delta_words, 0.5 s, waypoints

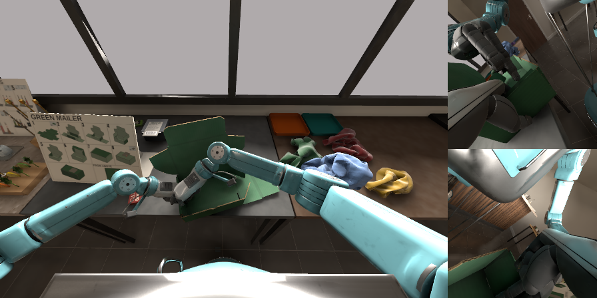R -144 506 198, -37 92 -10, -68 -34 -65, 0, tips 21 44 80, 17 46 124, 6 44 74. L -166 579 236, 12 99 3, -96 12 -23, 10, tips 15 -37 124, 21 -62 126, 3 -62 126. Base. Head 0 49. Camera 1452, 0 75 66, 100 0 0

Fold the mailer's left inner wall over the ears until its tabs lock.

R right 1 down 10 away 1 tipright 1t500501500i499501500m500500500 L left 1 down 1 away 1 tipaway 0 close 10t503477490i499514494m501509496 B500500500 E501500
